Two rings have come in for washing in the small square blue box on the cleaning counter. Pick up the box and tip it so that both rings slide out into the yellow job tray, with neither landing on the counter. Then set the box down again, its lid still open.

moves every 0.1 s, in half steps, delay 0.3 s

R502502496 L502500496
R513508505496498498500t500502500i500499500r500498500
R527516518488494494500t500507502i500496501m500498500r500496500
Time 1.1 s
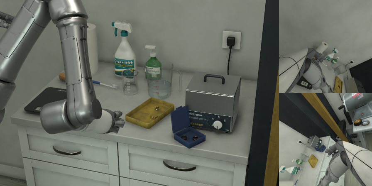C527 R467659546485531594591542500104t509490633i525612635m507613635r489613631e450569542 L379635670592537488498473404103t509510633i525388635m507387635r489387631e277675653

R544524533478488491500t500502500i500499500r500499500 L504502497
R557528547472486488500t500503500i500498500m500499500r500498500
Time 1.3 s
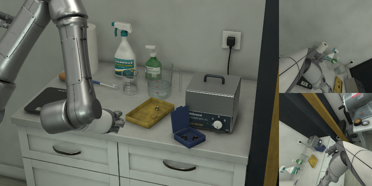C527 R467659546485532593591541501104t509491633i525612635m507613635r489613631e450569543 L379635670592537488498473404103t509510633i525388635m507387635r489387631e277675653

R564532550469484486500t500509501i500494501m500498500r500498500
R566532551467482486500t500500499i500498500r500499500
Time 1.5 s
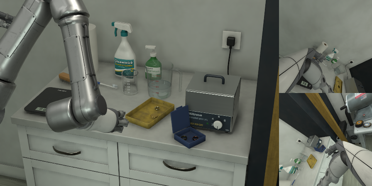C527 R473662551481542589593538502100t509494634i525610635m507611635r489611631e448570549 L379635670592537488498473404103t509510633i525388635m507387635r489387631e277675653

R567532549467482486500t500501500i500499500m500499500r500499500
R565532549467482486500t499496499i500502499m500497500r500499500
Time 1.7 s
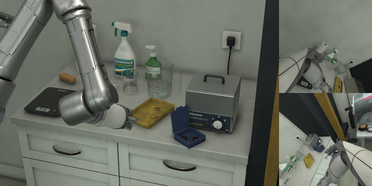C527 R478665555479550584594534503096t510497634i525607636m507611635r489609631e446572557 L379635670592537488498473404103t509510633i525388635m507387635r489387631e277675653

R565534549468482484500
R562534549468482484500m500498500
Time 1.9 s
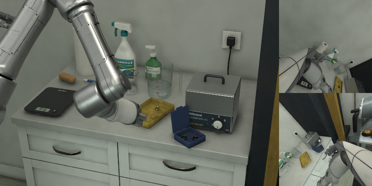C527 R484668560476560576595530506094t510497634i525606636m507610635r489609631e444576566 L379635670592537488498473404103t509510633i525388635m507387635r489387631e277675653

R560536550469482482500
R560536550469482482500
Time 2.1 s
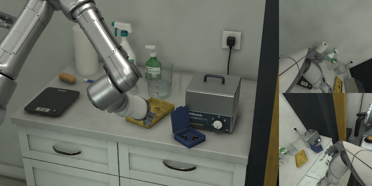C527 R490672565474570567596526510095t510496634i525607635m506607635r489608631e442581574 L379635670592537488498473404103t509510633i525388635m507387635r489387631e277675653

R560536550469480482500
R557538551469480482500e451550570
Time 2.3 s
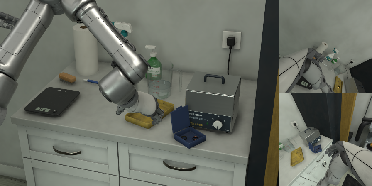C527 R496676570474578557597522514095t510496634i525607635m506607635r489608631e441586581 L379635670592537488498473404103t509510633i525388635m507387635r489387631e277675653

R556542553471480481500
R556544553471482481500
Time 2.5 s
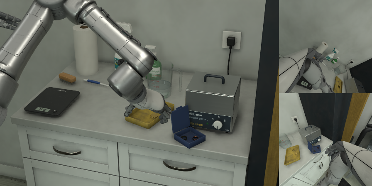C527 R502680575476586546597518519096t510495634i525607635m506607635r489608631e439593588 L379635670592537488498473404103t509510633i525388635m507387635r489387631e277675653

R557546556470482480500
R557548560471480478500
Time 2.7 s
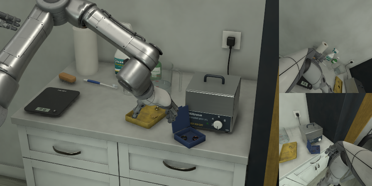C527 R508684581478591534596514524096t510495634i525607635m506607635r489608631e438599593 L379635670592537488498473404103t509510633i525388635m507387635r489387631e277675653

R558552563471480478500e456572552
R557554565473482478500
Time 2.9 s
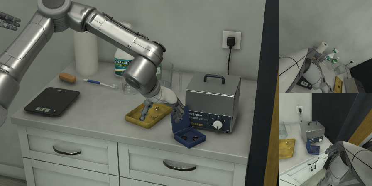C527 R514689586482596523595511529096t510495634i525607635m506607635r489608631e436607599 L379635670592537488498473404103t509510633i525388635m507387635r489387631e277675653

R558556567473482478500
R559560570471480477500
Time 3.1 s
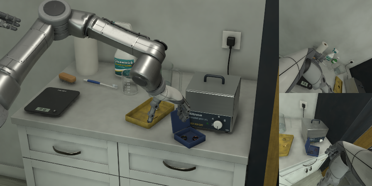C527 R520694592487599511593508535096t510495634i525607635m506607635r489608631e435615603 L379635670592537488498473404103t509510633i525388635m507387635r489387631e277675653

R561564574471480477500
R561566574473480478500e475592523
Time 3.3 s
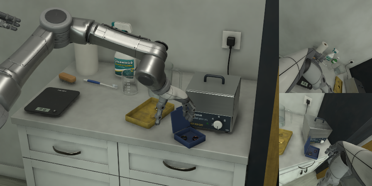C527 R527701601496600498590504542096t510495634i525607635m506607635r489608631e434624606 L379635670592537488498473404103t509510633i525388635m507387635r489387631e277675653

R553564567475480478500
R546558555479482480500
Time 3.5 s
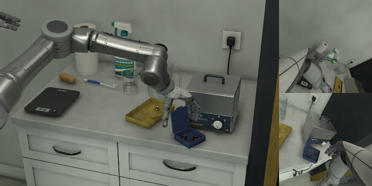C527 R532706606502600490588503547096t510495634i525607635m506607635r489608631e434635609 L379635670592537488498473404103t509510633i525388635m507387635r489387631e277675653

R535548542481486484500
R526538529487488487500
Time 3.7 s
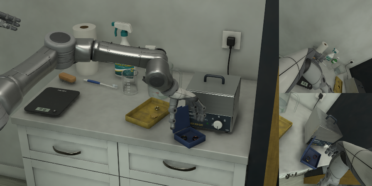C527 R538712613510598481585502553096t510495634i525607635m506607635r489608631e435644609 L379635670592537488498473404103t509510633i525388635m507387635r489387631e277675653

R516524517493492492500
R508512506498496495500
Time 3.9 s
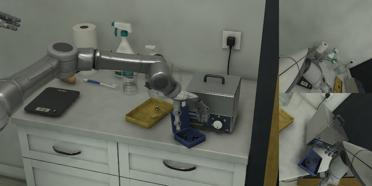C527 R542717618516596475582502557096t510495634i525607635m506607635r489608631e436652609 L379635670592537488498473404103t509510633i525388635m507387635r489387631e277675653

hold
hold
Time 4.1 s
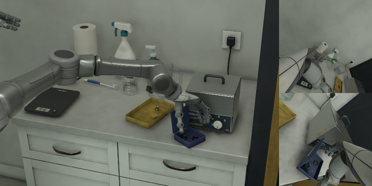C527 R544720620519594472580501560096t510495634i525607635m506607635r489608631e436656608 L379635670592537488498473404103t509510633i525388635m507387635r489387631e277675653

hold
hold
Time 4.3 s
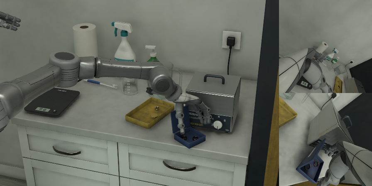C527 R544720620521594472580500560096t510495634i525607635m506607635r489608631e436657609 L379635670592537488498473404103t509510633i525388635m507387635r489387631e277675653

hold
R505504494
hold
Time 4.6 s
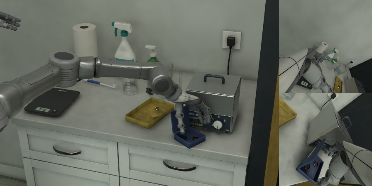C527 R544720620521594473580500560096t510495634i525607635m506607635r489608631e436657609 L379635670592537488498473404103t509510633i525388635m507387635r489387631e277675653

hold
hold
R493520501t500499500i500501500m500501500r500501500
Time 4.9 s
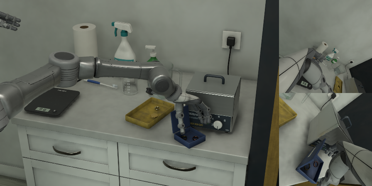C527 R544720620521594472580500560096t510495634i525607635m506607635r489608631e436657608 L379635670592537488498473404103t509510633i525388635m507387635r489387631e277675653

R487540503t500497500i500502500m500503500r500502500
R488548501e470520511
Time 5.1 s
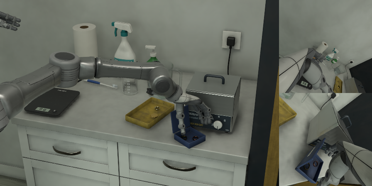C527 R545721620521594473580500560096t510495634i525607635m506607635r489608631e436657608 L379635670592537488498473404103t509510633i525388635m507387635r489387631e277675653

R496542498e476516508
R499534497e479516507
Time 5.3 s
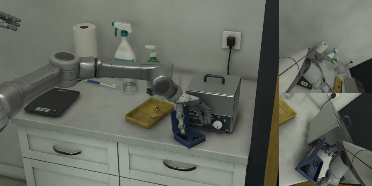C527 R543723620521594473580500560097t509495634i525608635m506608635r489609631e435659609 L379635670592537488498473404103t509510633i525388635m507387635r489387631e277675653

R501528498t500502500i500497500m500498500r500498500e479514507
R501520498t501506500i500493500m500495500r500495500e480510508
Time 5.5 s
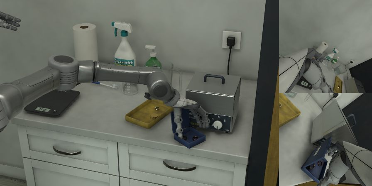C527 R542728621521594472580500560101t509492634i525609635m507610635r489610631e435661608 L379635670592537488498473404103t509510633i525388635m507387635r489387631e277675653

R501514498t501509500i500491500m500491500r500492500e482506509
R501510498t502510500i500490500m500490500r500490500e479502510
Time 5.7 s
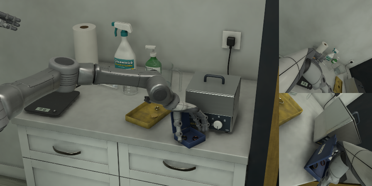C527 R542730620521594472580500560101t509493634i525609635m507610635r489610631e435663608 L379635670592537488498473404103t509510633i525388635m507387635r489387631e277675653

R501508498t502510500i500494500m500490500r500490500e479500510
Rt500501500i500498500m500499500r500495500
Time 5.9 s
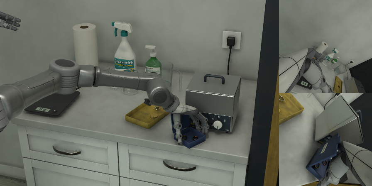C527 R542732621521594472580500560092t510497634i525604635m506606635r489606631e435664608 L379635670592537488498473404103t509510633i525388635m507387635r489387631e277675653

Rt500511501i500494501m500499500r500499500
R502504496t501522500i499488501m500497500r500498500
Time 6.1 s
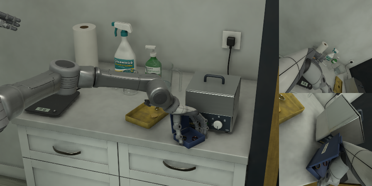C527 R542733621521594472580500560082t511501634i525599635m506600635r489600631e435664608 L379635670592537488498473404103t509510633i525388635m507387635r489387631e277675653

Rt502530499i499484501m500493500r500497500
Rt501529499r500496500
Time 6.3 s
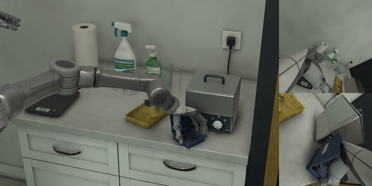C527 R542733621521594473580500560081t511502634i525598635m506599635r489599631e435664608 L379635670592537488498473404103t509510633i525388635m507387635r489387631e277675653

Rt501529498i499483499m500492499
R502502496t501528498r500496500
R498486490501500503500t501528498i499484500
R492466485504498504500t501529498m500493500r500496500
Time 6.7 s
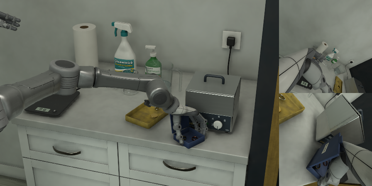C527 R542733621521594473580500560078t511504634i525598636m506598635r489598631e435664608 L379635670592537488498473404103t509510633i525388635m507387635r489387631e277675653

R480452478512496511500t501528498
R466450478520494517500t501528498r500496500
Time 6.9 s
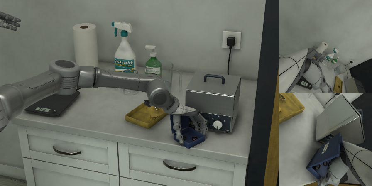C527 R542732620520594473580500560078t511504634i525598635m507598635r489598631e435663608 L379635670592537488498473404103t509510633i525388635m507387635r489387631e277675653

R455454495525494522500t501527498i499483500m500491499r500496500e484400510
R450462519529492523500t501527498e479412507
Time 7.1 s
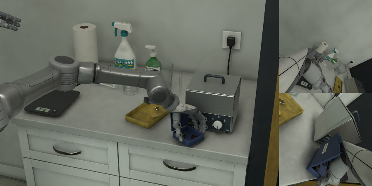C527 R540727619518596477579500561078t511505634i525598635m507599635r489596631e435656609 L379635670592537488498473404103t509510633i525388635m507387635r489387631e277675653

R446470540529492526500t501527498e476442508
R442476553529492528500t500528498m499491499r500498500e465464511
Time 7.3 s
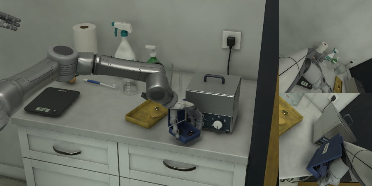C527 R535722618512598485578500563078t511505634i525598635m507599635r488595631e435646609 L379635670592537488498473404103t509510633i525388635m507387635r489387631e277675653

R439482563527492527500t500528498
R436486569527492527500t500528498e461482514
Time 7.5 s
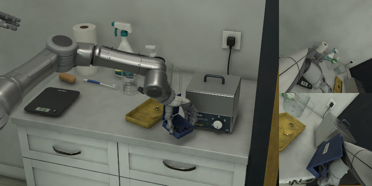C527 R529719623504600496576499566078t511505634i525598635m507599635r488594631e435640609 L379635670592537488498473404103t509510633i525388635m507387635r489387631e277675653

R436490573527492527500t500528498e459490515
R440494575525492526500t500528498e461496514
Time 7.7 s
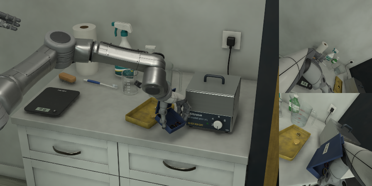C527 R522716630495600506574500567078t511505634i525598635m507599635r488594631e433638610 L379635670592537488498473404103t509510633i525388635m507387635r489387631e277675653

R443494577525492526500t500528498e461504514
R445496578525492526500t500528498e469510513
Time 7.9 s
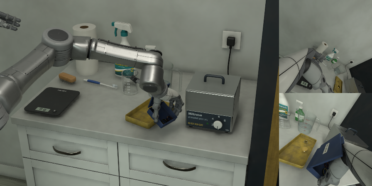C527 R515715637486598514572500570078t511505634i525598635m507599635r488594631e431637610 L379635670592537488498473404103t509510633i525388635m507387635r489387631e277675653

R447498578525492526500t500528498r501498500e469518513
R449502579527492527500t500528498e477520511
